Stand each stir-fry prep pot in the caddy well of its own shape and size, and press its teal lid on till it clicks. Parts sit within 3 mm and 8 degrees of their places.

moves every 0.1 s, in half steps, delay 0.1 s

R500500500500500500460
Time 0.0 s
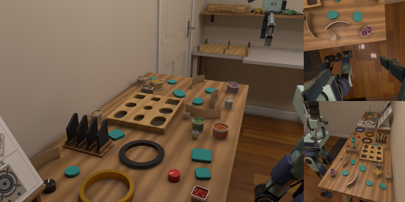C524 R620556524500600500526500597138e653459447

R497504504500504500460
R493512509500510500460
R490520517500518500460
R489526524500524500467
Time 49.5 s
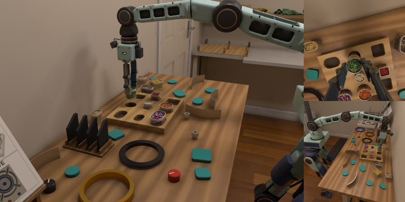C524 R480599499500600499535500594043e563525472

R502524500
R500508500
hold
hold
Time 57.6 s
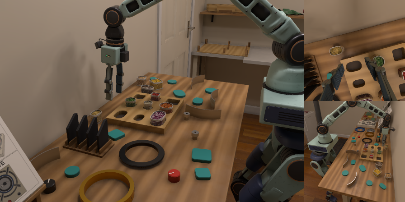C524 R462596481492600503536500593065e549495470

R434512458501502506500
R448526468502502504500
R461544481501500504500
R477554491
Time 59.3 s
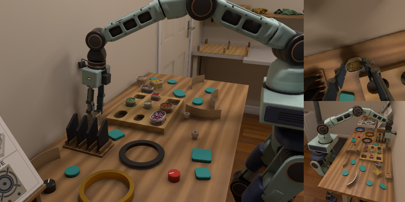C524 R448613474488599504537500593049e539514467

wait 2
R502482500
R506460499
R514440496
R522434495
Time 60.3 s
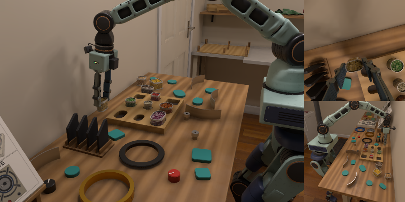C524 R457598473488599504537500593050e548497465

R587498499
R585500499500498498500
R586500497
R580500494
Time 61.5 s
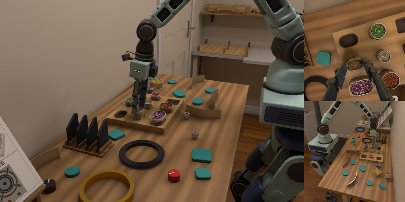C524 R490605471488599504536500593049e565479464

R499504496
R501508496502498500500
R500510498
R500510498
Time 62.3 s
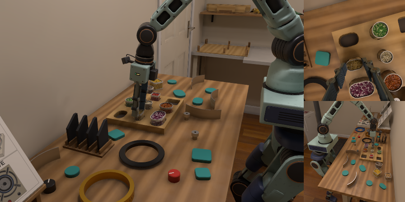C524 R490608471488599505535500594049e564480464

hold
hold
hold
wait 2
R500500498498500500514
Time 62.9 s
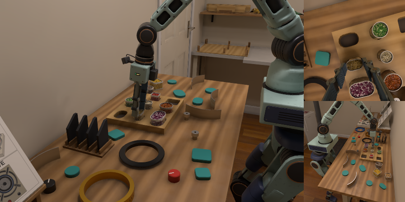C524 R490608471488599505535499594049e564480463

R500500498498500500507
hold
hold
hold
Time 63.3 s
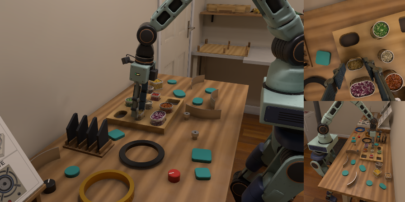C524 R489608470488599504535500594056e564480464

hold
R500482500
R500464502
R502454514500502498500
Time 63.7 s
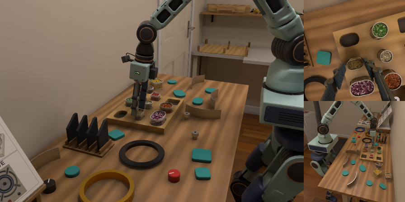C524 R489604471488599504535500594056e566479464

R502458534500504498500
R502472560500506498500
R506490580498506496500
R507500588498508496500
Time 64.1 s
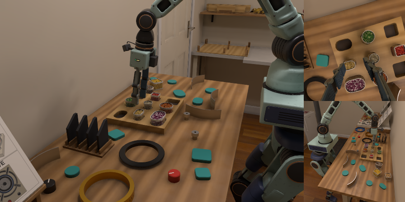C524 R490598482490599504539500592056e568477469

R509502588498508496500
R509500586499508496500
R509502586499508496500
R509500586498506496500
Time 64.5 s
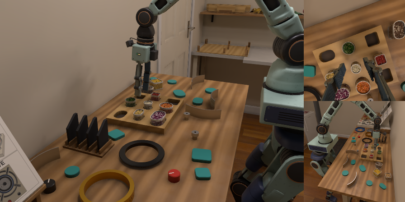C524 R492598499493600503544500590056e567478476

R509500588498506496500
R509500586499508496500
R509502582499508496500
R507504584499508496500
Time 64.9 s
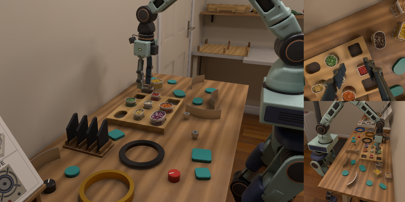C524 R494598518496600502549501587056e565481484

R505504588498508496500
R503502586498508496500
R505504582500508498500
R505518558500506498500
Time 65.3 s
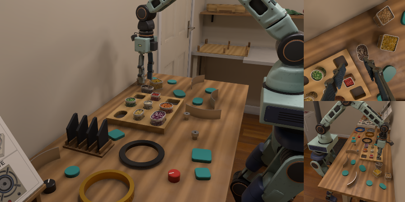C524 R495599539499600500554501584056e561488496

R505530536
R502534516
R501526506
R500514502
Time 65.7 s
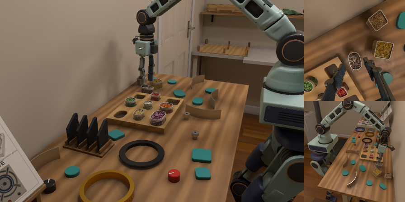C524 R496605544500600500555500583056e559492500

R500504500
hold
hold
R500508500500500500496
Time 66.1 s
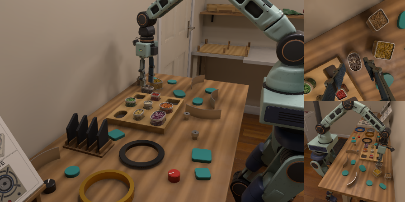C524 R496606544500600500555500583056e559492500

R500516500
R502528500
R502534500
R502528498
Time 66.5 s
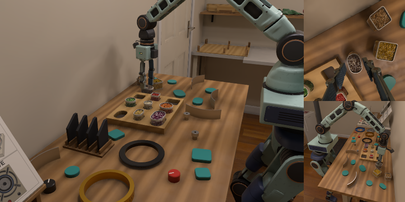C524 R496611544500600500555500583052e557494501

R502518498
hold
R500502500
hold
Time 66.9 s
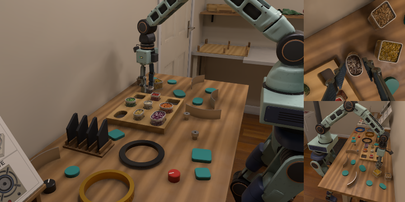C524 R496614544500600500555500583052e556495501

hold
R500500500500502500460
R500500500500502500460
R500500500500500500460
R500500500500500500460
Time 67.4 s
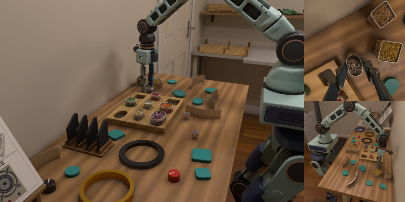C524 R496613544500600500556500583039e556495501

R500500500500500500490
R500500500500500500490
R500500500500500500490
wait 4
R502482500
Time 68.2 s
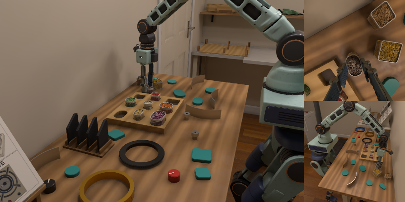C524 R496613544500600500556500583038e556495501

R502460500
R502436498
R499424492
R493436481500510498500
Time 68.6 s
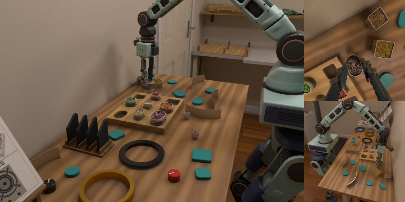C524 R497603543499600500556500583038e559491500

R488460469500520498500
R482482456500526500500
R479494446500530500500
R477496445500532500500
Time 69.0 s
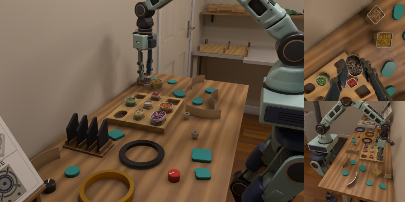C524 R493596534500600500570500571038e560487492

R477498445500532500500
R476496443500532500500
R479496444500532500500
R478498442500534500500
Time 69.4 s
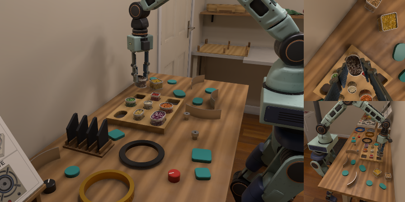C524 R489595523500600500584500554038e559487487

R480500442498532500500
R481498444498532500500
R479498446500532500500
R477500447500532500500
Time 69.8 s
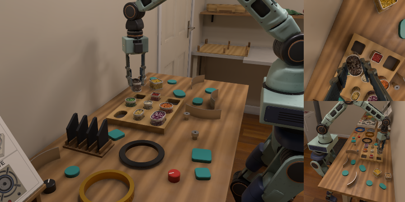C524 R483595509500600500596500528038e557487477

R477500447500532500500
R477498445500532500500e489510459
R478498442500532500500
R478498440500532500500
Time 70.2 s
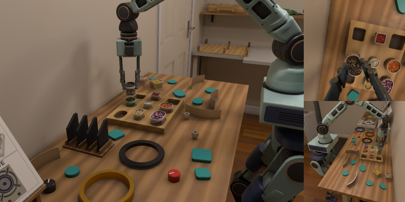C524 R479594499500600500600500507038e555489472

R478496442500532502500
R478496442500532500500
R480500442500532500500
R479504446500532500500
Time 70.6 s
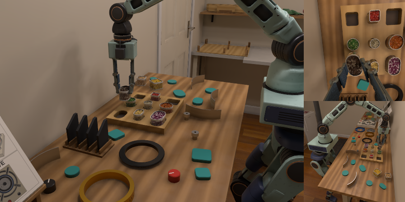C524 R474594485500600500598500479038e553492462

R480510454500530500500
R486528472498518500500
R494544485498506502500
R499544496500502502500
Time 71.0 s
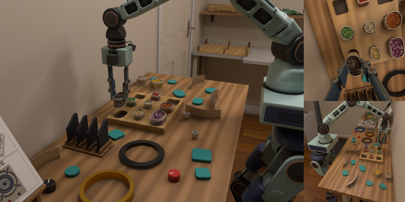C524 R471600478500600500594500465038e550496458

R502532498
R500518500
hold
R500498500
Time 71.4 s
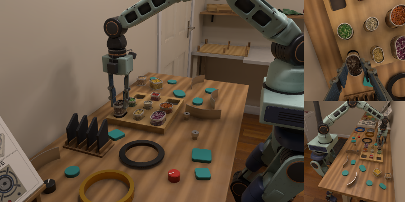C524 R471605477500600500594500465038e549498458

hold
R500500500
R500504502
R501508504
